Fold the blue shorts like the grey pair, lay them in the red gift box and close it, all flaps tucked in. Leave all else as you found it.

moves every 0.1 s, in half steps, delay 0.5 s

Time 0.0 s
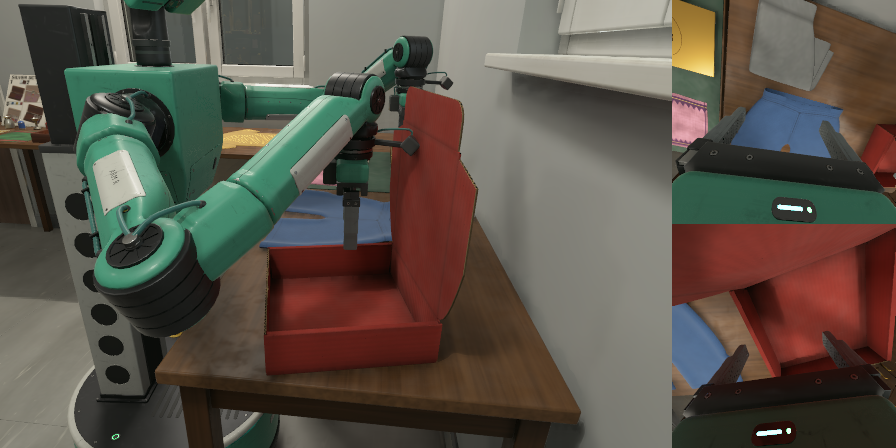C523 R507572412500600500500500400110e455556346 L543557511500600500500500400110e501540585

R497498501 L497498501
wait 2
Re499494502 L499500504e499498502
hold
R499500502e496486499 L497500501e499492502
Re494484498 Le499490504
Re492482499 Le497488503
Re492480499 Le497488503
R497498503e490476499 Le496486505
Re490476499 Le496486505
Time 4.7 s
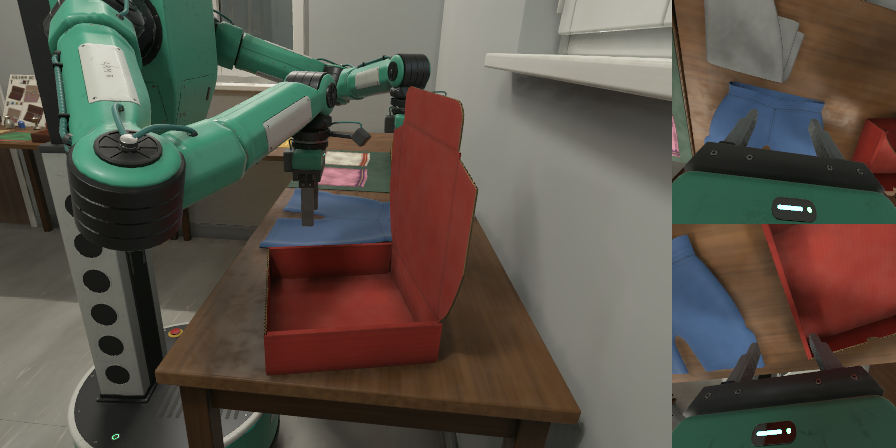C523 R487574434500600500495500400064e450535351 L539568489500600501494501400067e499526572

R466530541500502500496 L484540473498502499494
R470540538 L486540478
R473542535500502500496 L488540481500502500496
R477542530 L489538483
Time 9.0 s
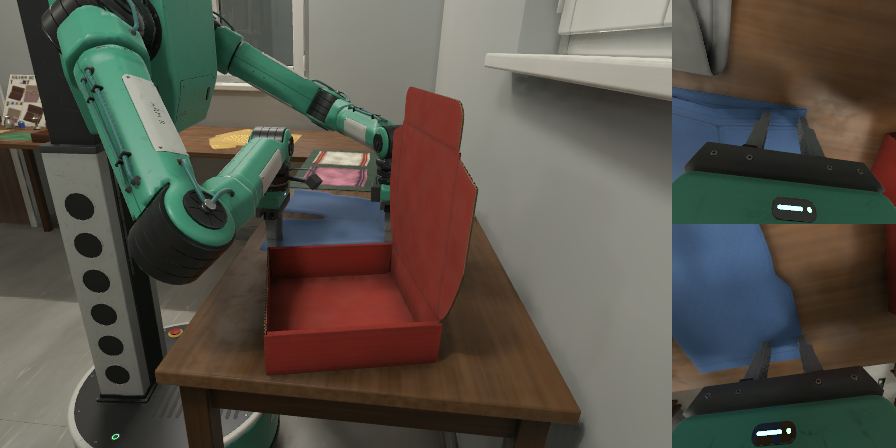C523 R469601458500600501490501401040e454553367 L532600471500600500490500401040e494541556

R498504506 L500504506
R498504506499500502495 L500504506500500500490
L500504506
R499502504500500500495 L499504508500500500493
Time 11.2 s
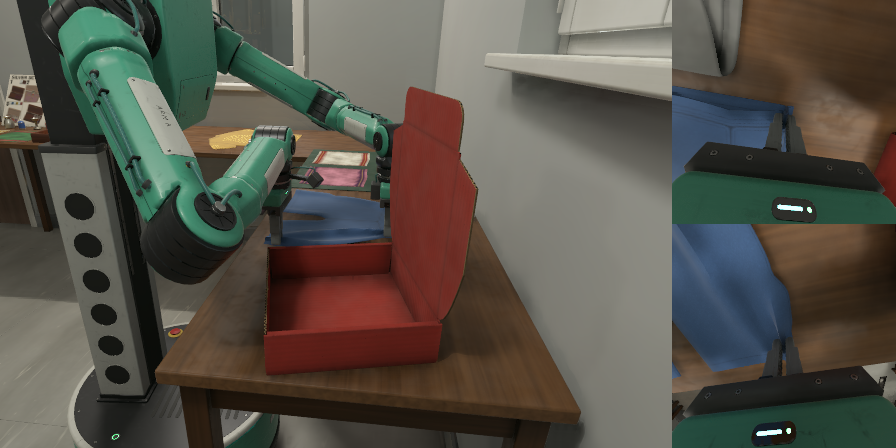C523 R469601461500600500489500401006e456555370 L532600474500600499489499401007e494541559

R499458515e533484516 L500478506
R499454521e546470519 L500478511497500501500
R500452525e557462524 L500476513496500501500
R499452532e566454530 L500474517496500501500
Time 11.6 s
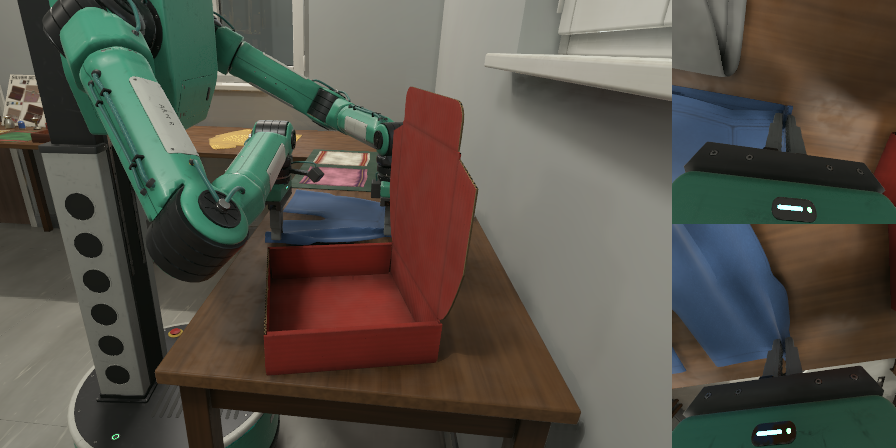C523 R469595462500600500490500400005e459554371 L532598475500600500490500401007e494540560

R501454539e570446535 L502476520496500501500
R503454546e571440544 L503476522494500500500
R502458549e569436550 L500478525494500500500
R501460556e564442559 L501480528494500500500
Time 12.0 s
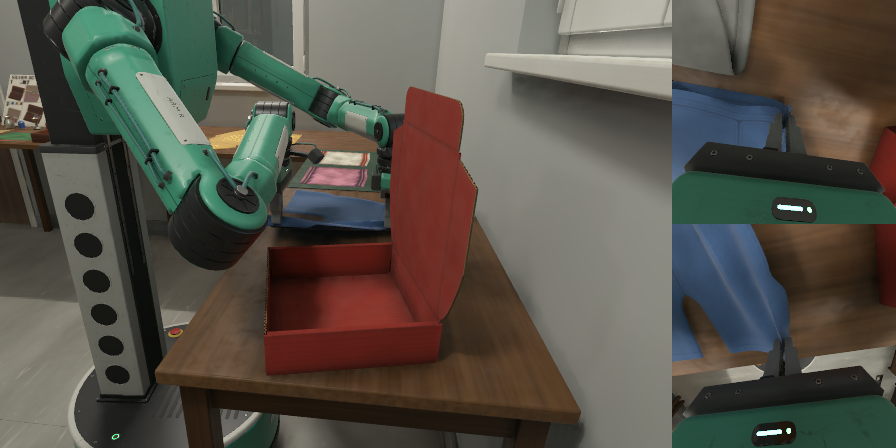C523 R469586465500600500491500400004e468548375 L532594476500600498490498401007e495539563

R503462563e557448567 L502482530491500501500
R506468568e549452571 L501486532491500501500
R504474572 L501486534491500501500
R504482572 L503490535491500501500
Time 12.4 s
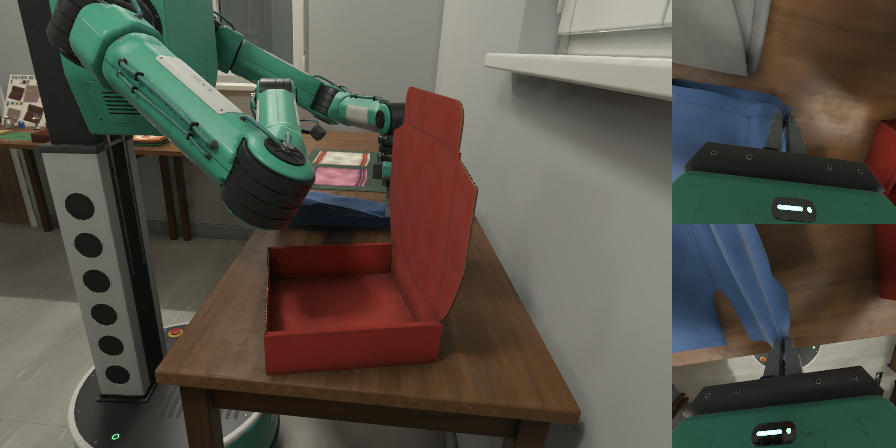C523 R470577474500600500491500400004e484535385 L533589480499600494490494401007e494538569

R504488572 L503494535491500501500
R504496573 L501496534491500501500
R504502573 L501500534491500501500
R502510571 L501502532492500499500
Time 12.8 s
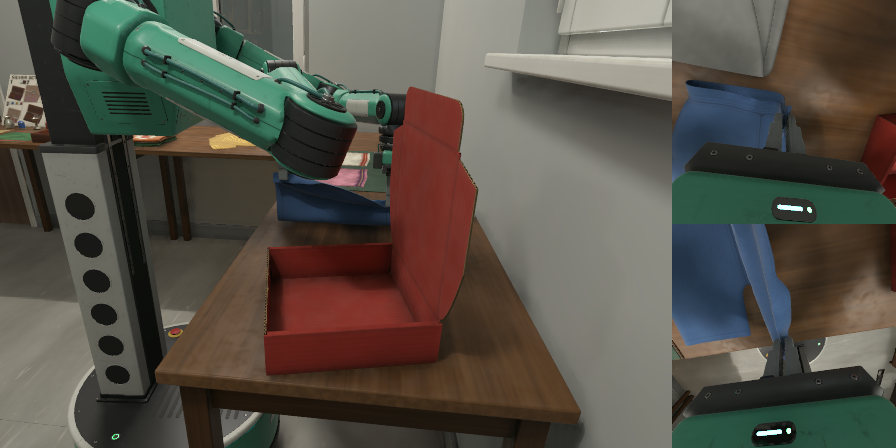C523 R472569488500600500490500400004e495526401 L534586487499599488490488401007e492538578

R504514565 L502504530492500499500
R504518561 L501508528491500501500
R503522556 L501510528491498501500
R503526550 L502508524494498500500
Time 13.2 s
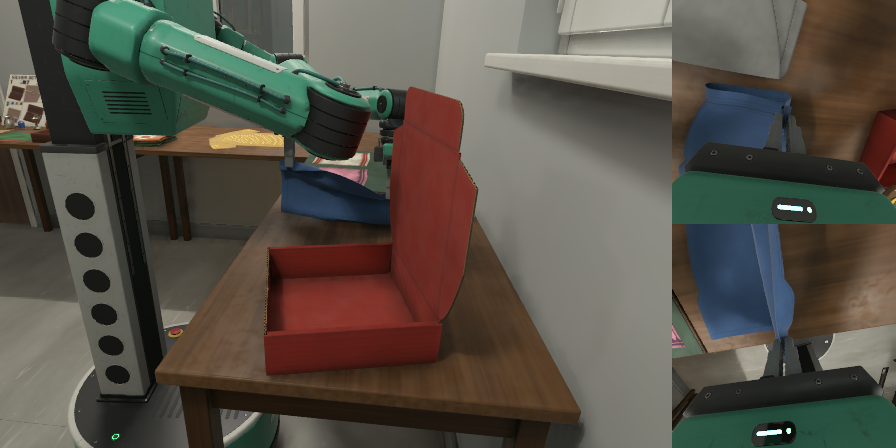C523 R473568504500600500490500400004e499526418 L534585495498598481490481402006e489539587

R501528545 L501510522496500501500
R502530537 L500512517496500501500
R499530532 L500512513494500498500
R500528525 L500512511496500499500
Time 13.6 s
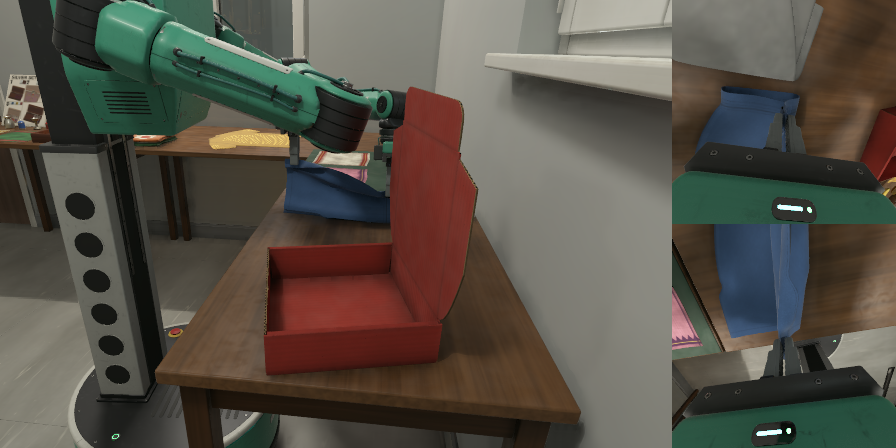C523 R475571518500600500490500400004e499527432 L535586502497597475490475404006e485541594

R499526521 L500512511497500501500
R499524515 L502510507
R499520510 L501506504498500499500
R498510506 L500502500
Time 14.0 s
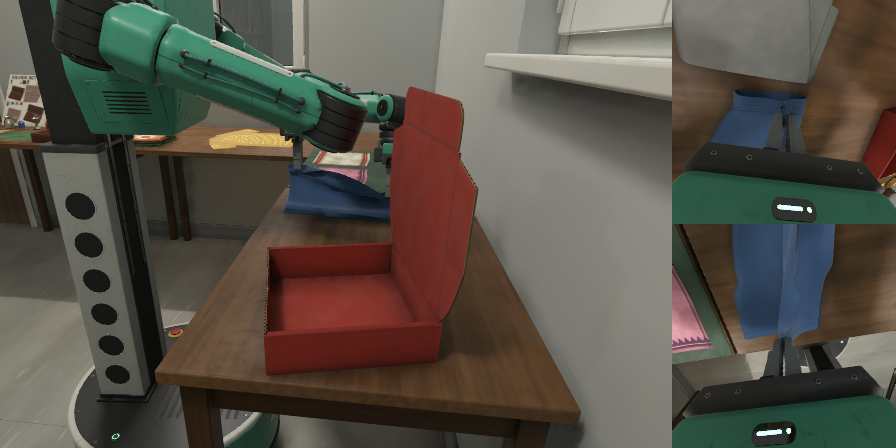C523 R476578528500600500490500400004e498530440 L535589507497596471490470405006e482542598

hold
hold
hold
R497508501 L498502499
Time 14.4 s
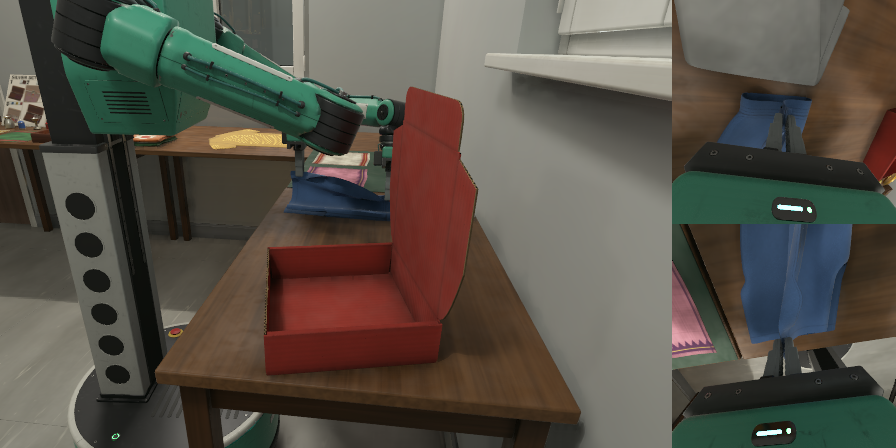C523 R476584533500600500490500400004e497532443 L536592509496595469490468406006e480543600

R499518508 L497504501498500499500
R498524512502502501500e490520509 L499506502
R497528514 L499508502498498499500e499500504
R499530510 L499510504
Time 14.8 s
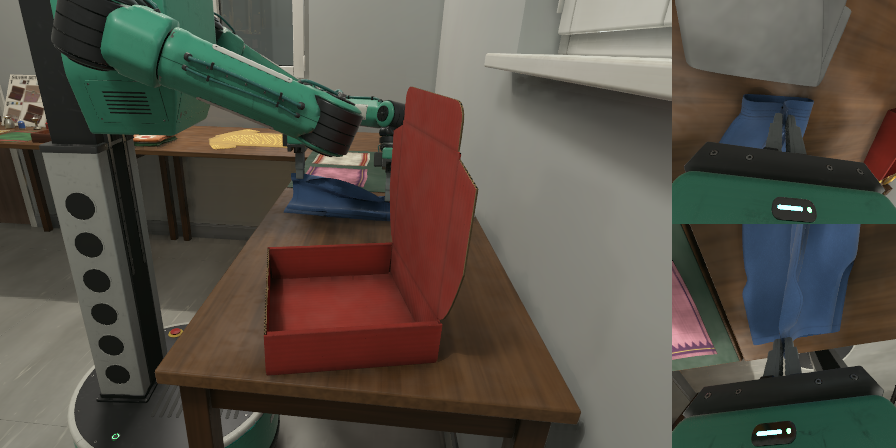C523 R476585534500600500490500400004e497532443 L536592509496595468490468406006e480544600

R499530508 L501508504498500499500
R498528506 L499506504
R497524503500500500515 L499504502498500499510
R499512504500500500512 L501500504
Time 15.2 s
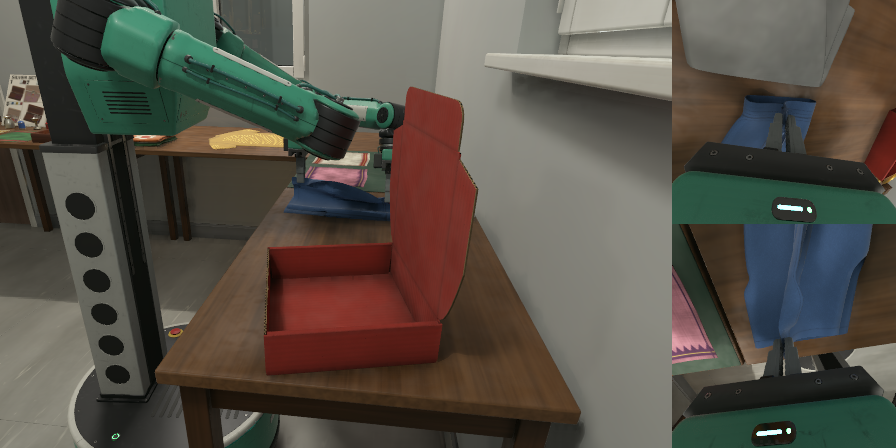C523 R476590536500600500489500401004e495535445 L536594510497594467490467406006e479544601

R499502508500500500514 L499494508501498498517
R499498510 L499492510
R499498508502500501512 L499494510500500500509
R501498509 L500494511
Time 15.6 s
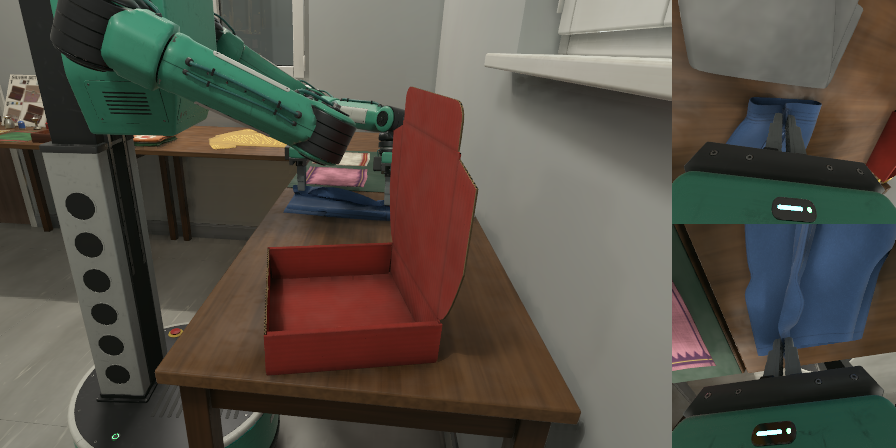C523 R477596538500600500489500401011e494537447 L536596511496594466490466407008e478544602

R501498509 L500494511
R498498506
hold
hold
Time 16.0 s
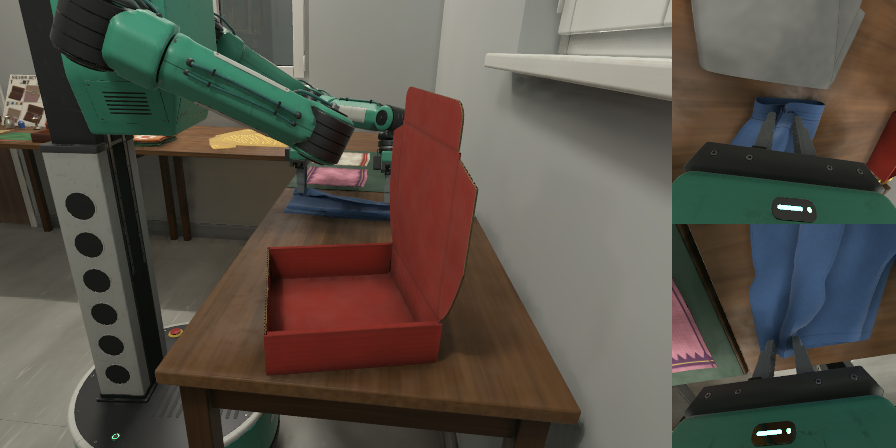C523 R477596541500600500489500401034e493538449 L536595514497594466491466407034e478544604

hold
hold
hold
R499498497 L498498495
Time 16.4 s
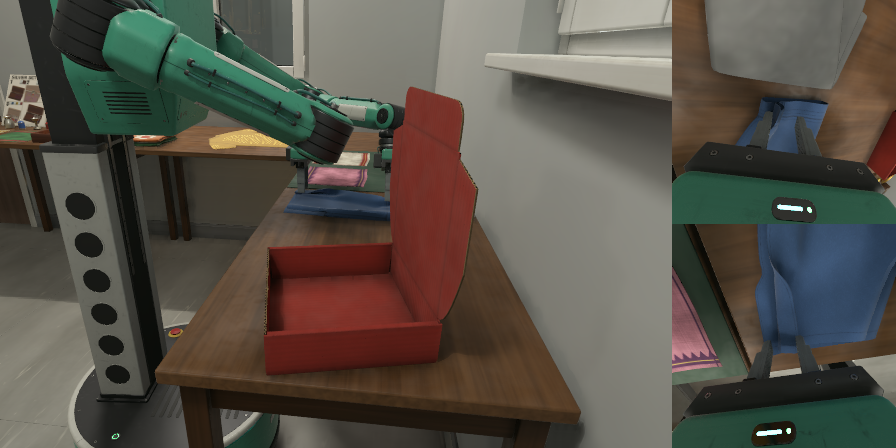C523 R477596542499600500489500401034e493538450 L536594515497594466491466407034e477544605

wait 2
R499498497
hold
L500498500
R498500493499500497500 L500500506
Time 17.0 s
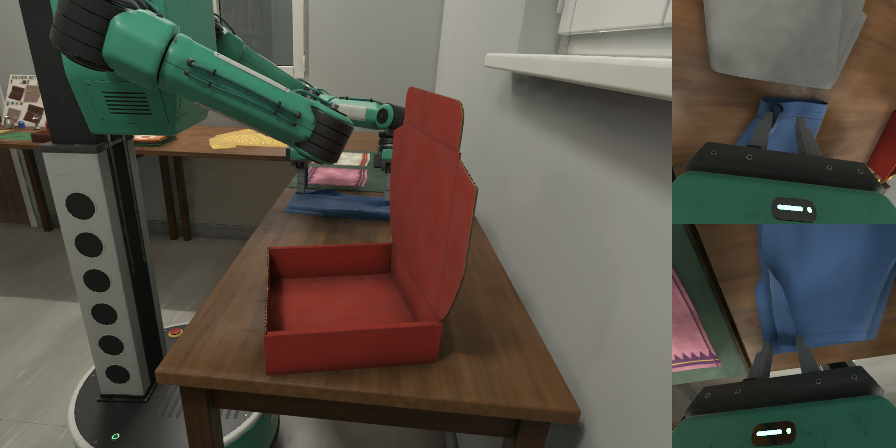C523 R477596542500600501489500401034e493538450 L536594515497594466491466407034e477544604

R497502490 L499502515
R498504493 L500502519
R498504499 L500500519500502500500
R499502508501500496500 L500498519
R500498519500500494500 L500498519
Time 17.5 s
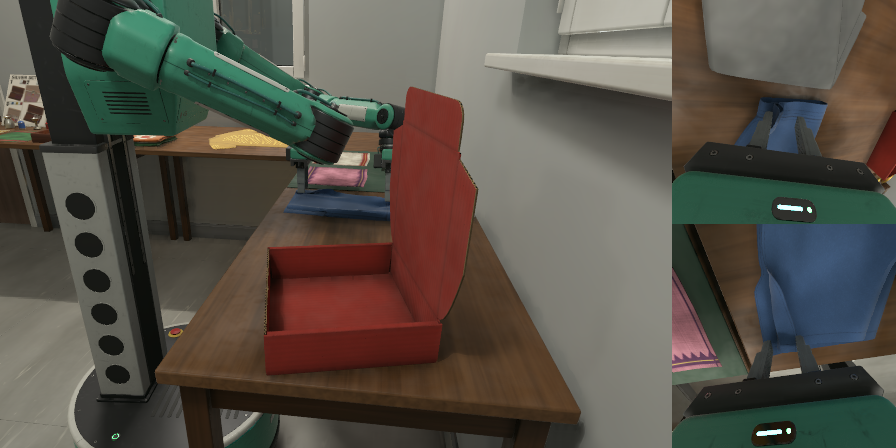C523 R477596542500600500489500401034e493537450 L537595516497594466491466407034e477544605

R500496523500500494500 L500498519
R501496522502500494500 L500498519
R502496520502500494500 L502498520
R501496522502498494500 L502498520
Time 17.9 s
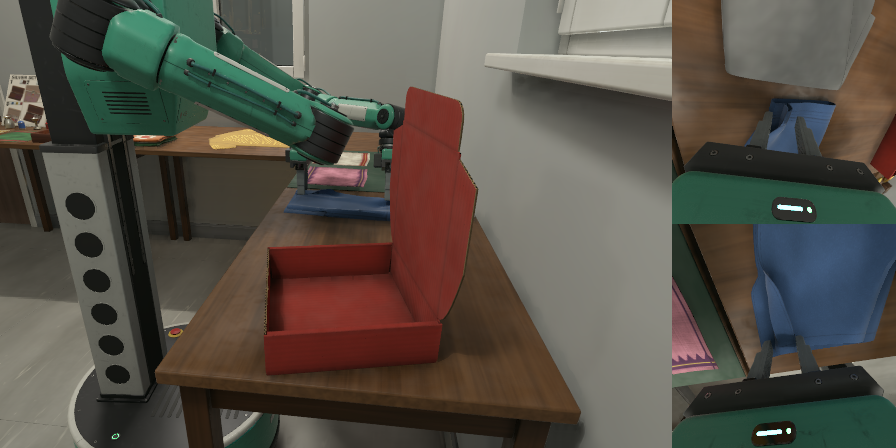C523 R477597542502600500489501401034e493538450 L537595520497594466490466407034e475543607

R501494522504498495500 L500498519
R500492523504500495500e494502517 L498498516
R501492522502500494500 L499496515
R500492519502500494500 L501494515
